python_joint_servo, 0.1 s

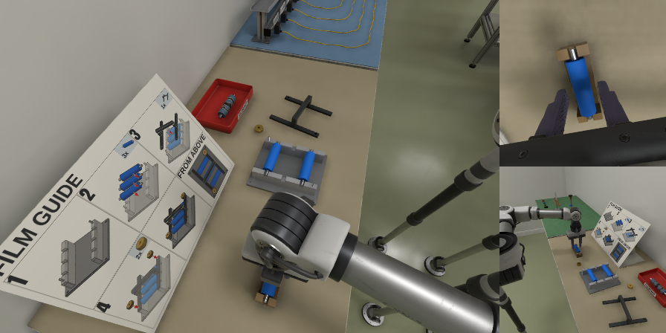R joints -95 98 93 109 83 85 -103, 599 312 58, 0 0 -100, -100 1 0, 40. Torso joints 601. Base. Camera 590 429 576, 22 -52 -82, -94 -33 -4
arm.servo_j([-1.666, 1.706, 1.617, 1.901, 1.456, 1.484, -1.789])
arm.gripper.move(0.040)
torso.move(0.601)
base.move(0.000, 0.000, 0.000)

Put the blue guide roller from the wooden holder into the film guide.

arm.servo_j([-1.667, 1.706, 1.617, 1.902, 1.457, 1.482, -1.791])
